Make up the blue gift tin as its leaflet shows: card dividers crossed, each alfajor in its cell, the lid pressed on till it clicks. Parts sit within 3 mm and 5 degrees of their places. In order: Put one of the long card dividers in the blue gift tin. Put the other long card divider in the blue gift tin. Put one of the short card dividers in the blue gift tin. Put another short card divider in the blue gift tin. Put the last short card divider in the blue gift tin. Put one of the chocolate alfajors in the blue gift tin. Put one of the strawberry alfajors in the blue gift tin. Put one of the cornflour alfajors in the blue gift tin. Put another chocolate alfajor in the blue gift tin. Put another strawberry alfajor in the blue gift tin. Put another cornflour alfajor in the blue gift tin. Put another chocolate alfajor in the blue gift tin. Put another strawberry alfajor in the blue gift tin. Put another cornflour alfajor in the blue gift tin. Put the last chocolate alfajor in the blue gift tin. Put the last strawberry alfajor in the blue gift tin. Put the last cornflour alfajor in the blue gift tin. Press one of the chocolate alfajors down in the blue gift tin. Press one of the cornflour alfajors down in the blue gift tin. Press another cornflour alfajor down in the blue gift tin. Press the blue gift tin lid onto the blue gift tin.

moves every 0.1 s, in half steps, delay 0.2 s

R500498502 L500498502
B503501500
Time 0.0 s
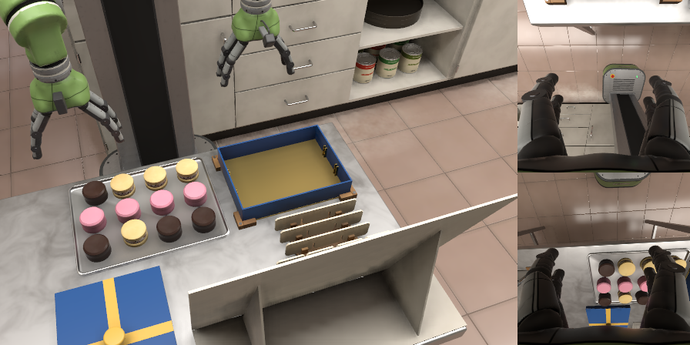C548 R421663420500600500596500529126t518426647i518574647m482574647r482426647e393628487 L504663473500600500404500471126t518574647i518426647m482426647r482574647e476618543

B510504499
B521508499
B531512499
B540516498
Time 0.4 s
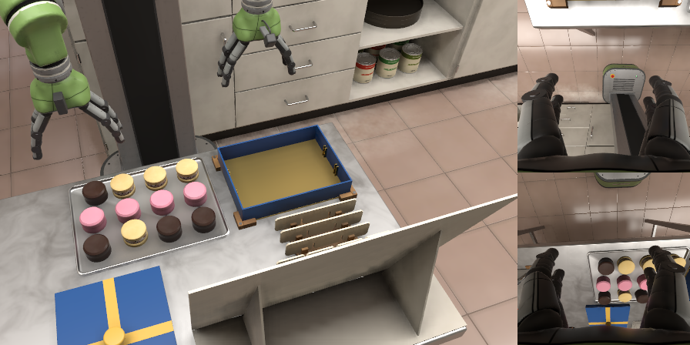C548 R422662419500600500596500529126t518426647i518574647m482574647r482426647e394628485 L505662472500600500404500471126t518574647i518426647m482426647r482574647e477618541

B546518498
B550520498
B553521497
B553521497
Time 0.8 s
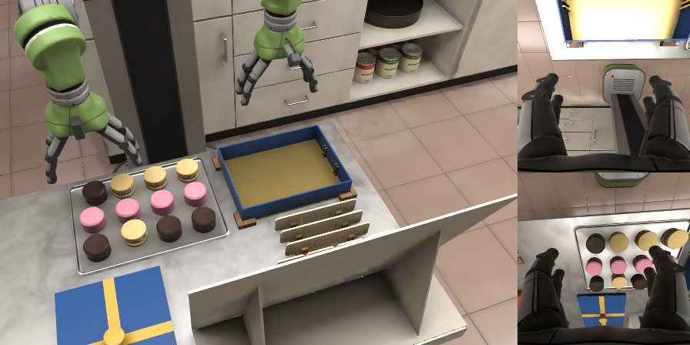C548 R432663406500600500596500528126t518426647i518574647m482574647r482426647e405628472 L515663458500600500404500472126t518574647i518426647m482426647r482574647e488618527

B549519498
B545517498
B539515498
R495498505 L495498505 B531512498
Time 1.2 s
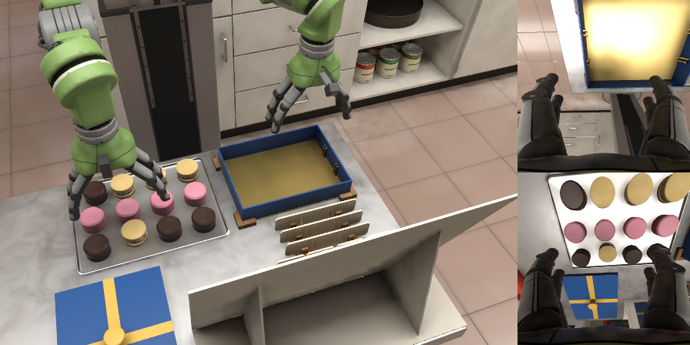C548 R446663386500600500596500528126t518426647i518574647m482574647r482426647e419628453 L530663438500600500404500472126t518574647i518426647m482426647r482574647e503618508

B521509499
B511505500
hold
hold
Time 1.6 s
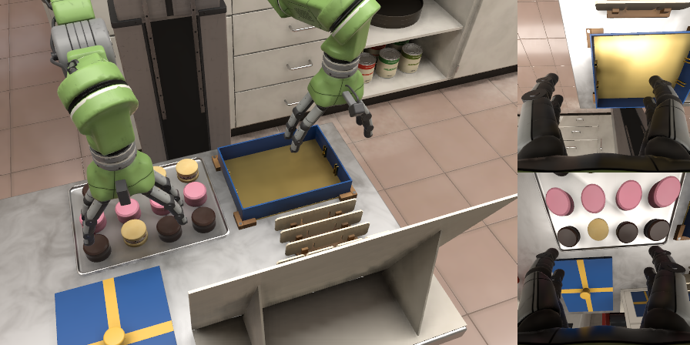C548 R455663373500600501596500527126t518426647i518574647m482574647r482426647e428628442 L539663425500600500404500473126t518574647i518426647m482426647r482574647e512618496

hold
hold
hold
hold
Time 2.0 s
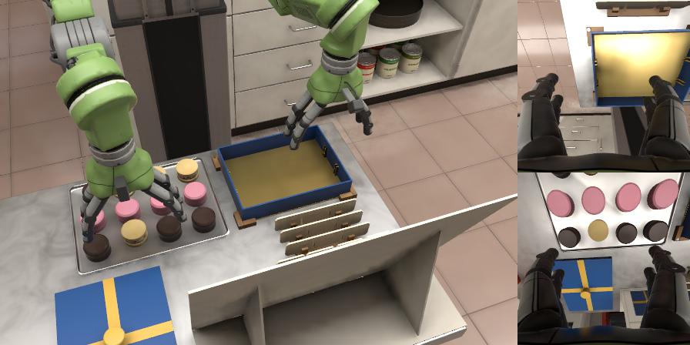C548 R455662375500600500596500527126t518426647i518574647m482574647r482426647e428628441 L538662426500600500404500473126t518574647i518426647m482426647r482574647e512618496

hold
hold
hold
R497498505 L497498503t500499500i500501500m500501500r500499500
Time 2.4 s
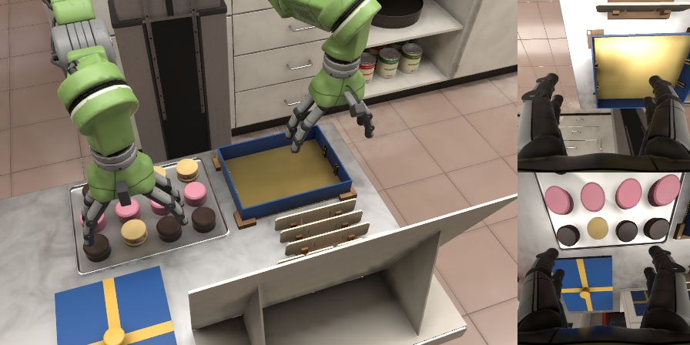C548 R455663373500600500596500527126t518426647i518574647m482574647r482426647e428628441 L539663425500600500404500473126t518574647i518426647m482426647r482574647e512618495

R499496514 L495498495500508500500t500494500i500506500m500506500r500494500
R499494526500498500500 L493498486500516500500t500488500i500512500m500512500r500488500e505510487
R497490544 L486498479500526500500t500489500i500512500m500512500r500488500e507520477
R497486563500498500500 L480496471500536500500t500491500i500511500m500511500r500489500
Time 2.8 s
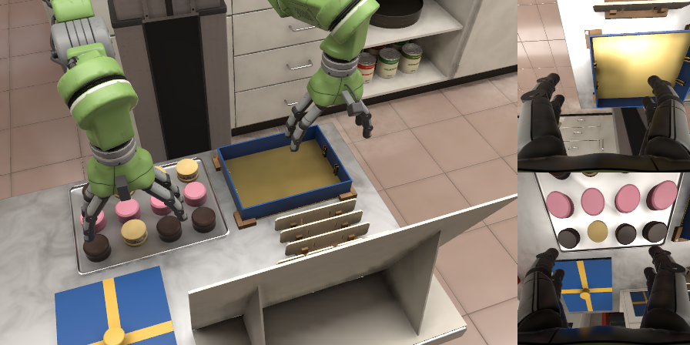C548 R455663375500600500596500527126t518426647i518574647m482574647r482426647e428628442 L538663425500600500403500475126t518572647i518428647m482428647r482572647e512618495

R496482577500496500500 L475496464500548500500t500494500i500511500m500511500r500489500
R495482583 L472494459498556500500t500495500i500511500m500511500r500489500
R495484571502496500500 L469494453498560500500t500495500i500511500m500511500r500489500
R497488554 L468494450500562502500t500493500i500511500m500511500r500489500
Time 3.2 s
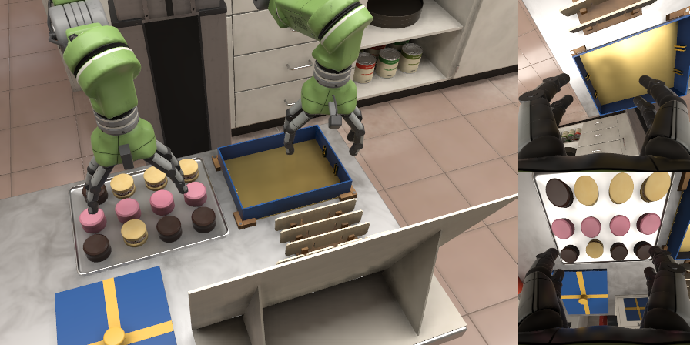C548 R454659389500600499595500530126t518426647i518574647m482574647r482426647e425626453 L534662417500600501400500507098t518558647i518444647m482444647r482556647e514621489

R498494536502498500500e487482530 L468496448500562502500t500492500i500511500m500511500r500489500
R499496524e492484521 L468494448498564500500t500492500i500511500m500511500r500489500
R499498514e496494509 L466494450498564500500t500491500i500512500m500512500r500488500e497488458
Re500498502 L467494452498562502500t500491500i500512500m500512500r500488500
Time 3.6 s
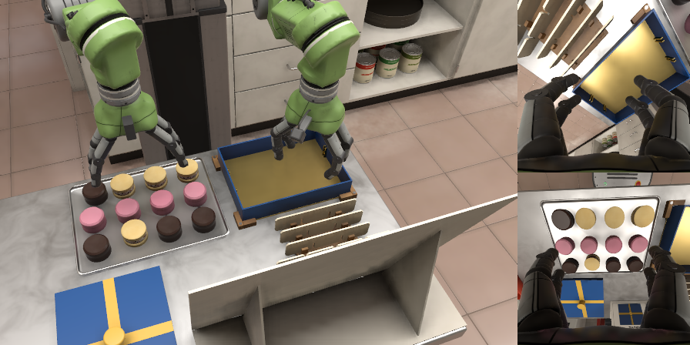C548 R453657399500600499595500531126t518426647i518574647m482574647r482426647e421622464 L528661407500600501411500546080t518551647i518456647m482456647r482544647e514621479

Re500500498 L469494455498560502500t500491500i500512500m500512500r500488500e496484460
L472496457498556502500t500490500i500512500m500512500r500488500
L479494465498544500500t500488500i500513500m500513500r500487500
L483496476498532500500t500488500i500513500m500513500r500487500
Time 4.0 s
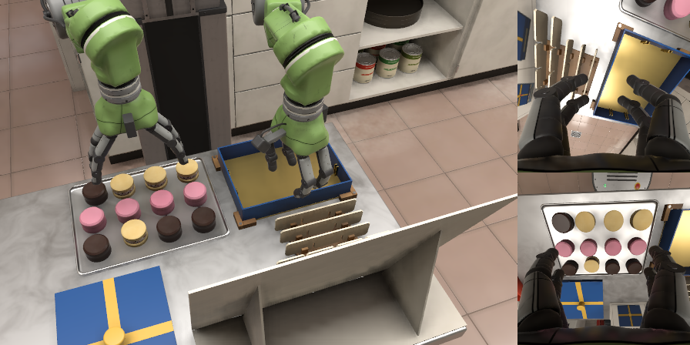C548 R453657401500600500595500531126t518426647i518574647m482574647r482426647e420622465 L520661395500600501447499584053t518539647i518471647m482471647r482529647e514619470

R500498502 L489496485498522500500t500487500i500508500m500511500r500492500
L493498492500514500500t500487500i500506500m500506500r500494500
L497498497t500487500i500504500m500504500r500496500
Lt500494497i500511496m500510496r500489496
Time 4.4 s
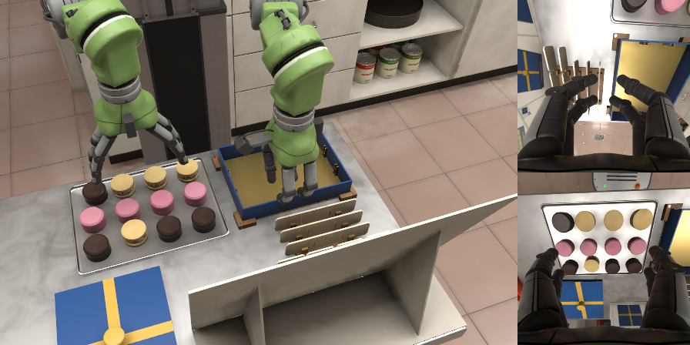C548 R453657401500600500595500531126t518426647i518574647m482574647r482426647e420622465 L517660389500600500467500594025t518524647i518484647m482485647r482516647e513618464

L500498502498500502500t500498500i500502500m500501500r500498500
Lt500498500m500499500
L502498502500500500500
hold
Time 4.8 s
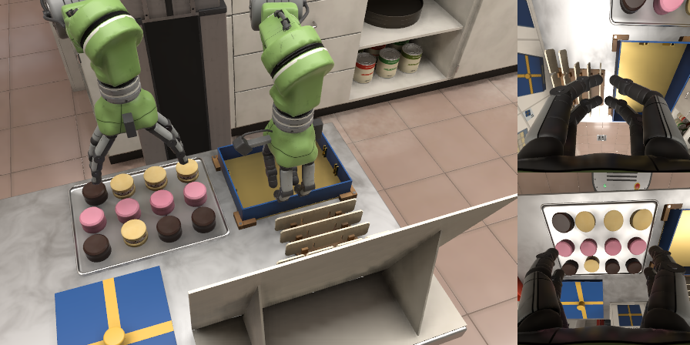C548 R453657401500600500595500531126t518426647i518574647m482574647r482426647e420622465 L517660389500600500468500595010t518516646i518490646m482490646r482510646e513618463

Li500499500r500501500
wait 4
R499498504 L499498504
hold
hold
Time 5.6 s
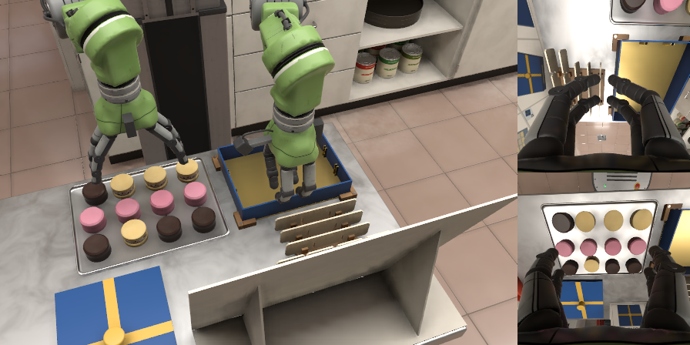C548 R453657401500600500595500531126t518426647i518574647m482574647r482426647e420622465 L517660389500600500468500595010t518513647i518487647m482487647r482513647e513618463

hold
L507504495
L519510486
L537518471
L554526456
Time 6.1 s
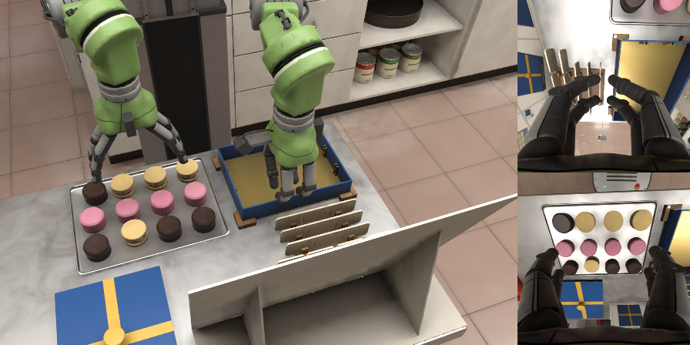C548 R453657401500600500595500531126t518426647i518574647m482574647r482426647e420621465 L518660389500600500468500595010t518513647i518487647m482487647r482513647e513618463

L565530446498502500500
L567534445
L557534453
L544534466e521508468
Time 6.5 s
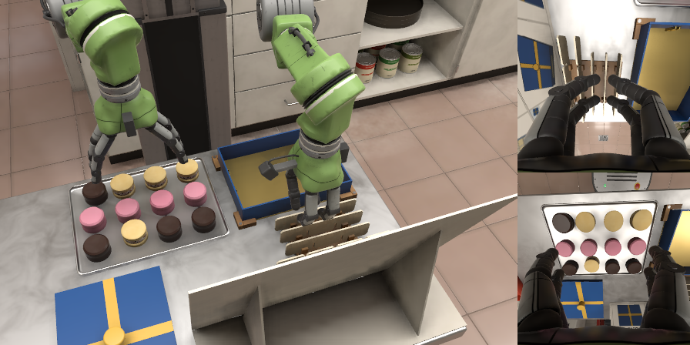C548 R453657401500600500595500531126t518426647i518574647m482574647r482426647e420622465 L528666380499600501469499595010t518513647i518487647m482487647r482513647e517618454

L524534485e512516484
Re501498496 L507532497e503520497
R499498504 L500526502
L499522504
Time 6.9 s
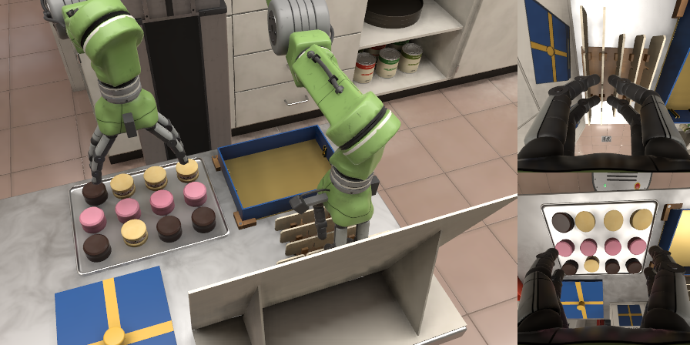C548 R453657401500600500595500531126t518426647i518574647m482574647r482426647e420622465 L538674372499600501469499595010t518513647i518487647m482487647r482513647e522619447

L500512502
hold
hold
L500500502500502500500t500497500i500503500m500503500r500497500
